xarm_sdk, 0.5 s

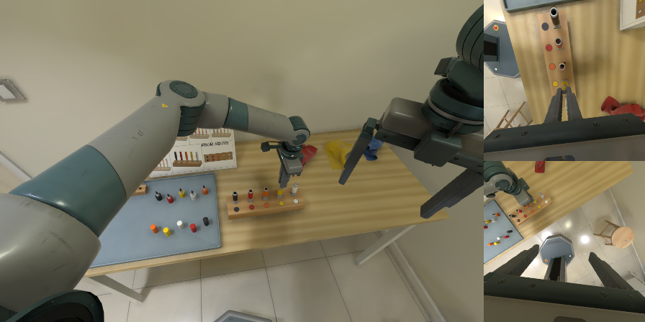R 394 -201 488, -1 0 -100, -34 -94 0, 128. L 637 -51 146, 0 0 -100, 94 34 0, 11. Base. Camera 135 13 815, 65 13 -75, 19 -98 0
right.set_servo_cartesian([393.8, -201.0, 487.7, 179.8, 0.3, -20.1])
right.set_gripper_position(850)
left.set_servo_cartesian([637.4, -50.8, 146.5, -179.8, -0.2, 109.6])
left.set_gripper_position(72)
base.move(0.0, 0.0, 0.0)

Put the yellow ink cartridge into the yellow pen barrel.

right.set_servo_cartesian([393.7, -201.0, 487.9, 179.9, 0.3, -20.1])
left.set_servo_cartesian([636.3, -51.4, 131.8, -179.9, -0.1, 109.6])
left.set_gripper_position(0)
